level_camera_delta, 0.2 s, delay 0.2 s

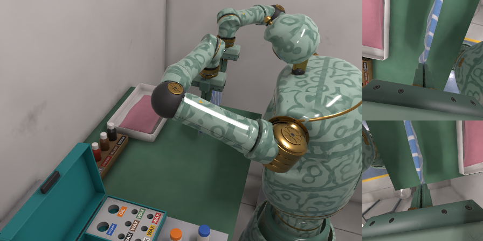R 187 686 1238, -1 100 -8, -95 1 32, 2. L 116 684 1031, 2 100 7, 95 0 -33, 2. Base. Camera 869, 3 60 80, 100 -5 0

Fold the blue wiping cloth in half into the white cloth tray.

R483499505501500503501 L482499505500500503501 B500500500
